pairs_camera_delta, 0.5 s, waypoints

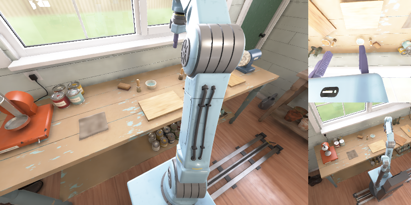R 101 -268 536, -3 66 75, -81 43 -40, 72. Base. Camera 1526, 0 -71 -70

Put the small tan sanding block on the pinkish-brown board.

position x=-141 y=+28 z=+122 rotation rx=+7.6 ry=-11.5 rz=-9.4 | base forward=+0 left=+0 turn_left=+0.0
